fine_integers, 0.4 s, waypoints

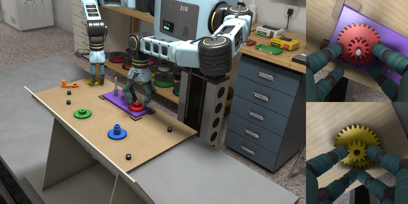R 341 -234 34, 0 0 -100, -55 -83 0, 20, tips 19 -18 130, 19 18 131, -19 5 130, -19 -5 130. L 348 48 49, 5 6 -100, 42 -91 -3, 37, tips 19 27 131, 19 -27 131, -19 -26 131, -19 26 131. Base. Camera 1020 806 608, -61 -62 -49, -73 68 4
34104,-23414,3378,-30043,9090,45,2039,1856,-1810,13023,1857,1849,13066,-1857,522,12974,-1857,-549,12975,34823,4773,4927,-30227,-6679,-911,3714,1895,2665,13097,1857,-2668,13117,-1857,-2638,13103,-1857,2619,13131,0,0,0

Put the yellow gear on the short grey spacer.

34153,-22964,5979,-30098,8890,60,604,1856,-635,12624,1857,-142,12271,-1857,-1020,12146,-1857,996,12148,35164,5386,7217,-30665,-4221,-736,3694,1895,2648,13096,1857,-2631,13115,-1857,-2706,13157,-1857,2631,13125,6,3,1
